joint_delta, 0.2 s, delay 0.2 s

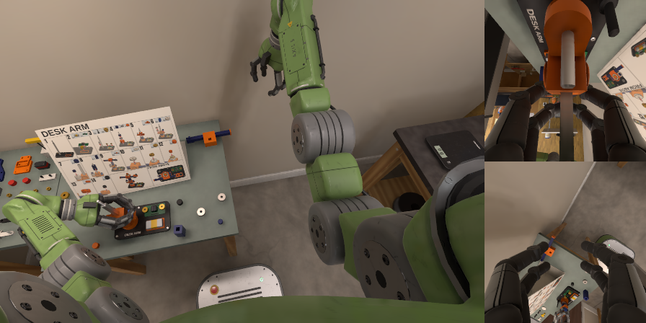R joints 3 26 60 28 135 136 -84, 652 -202 336, 14 9 -99, -84 -52 -17, 49, tips 19 -33 146, 18 32 147, -18 33 147, -18 -34 147. L joints 44 -1 47 32 154 154 -105, 396 300 112, 1 -80 -60, 100 0 2, 16, tips 18 16 146, 18 -16 146, -18 -4 142, -18 6 142. Torso joints 829. Base. Camera 96 -14 858, 48 -9 -87, -19 -98 0

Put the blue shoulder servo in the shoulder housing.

R501496506501498503497501i500501500m500500499r500500500 L503474538496479525479501t500502500i500499500m500499500r500501500 B500500500
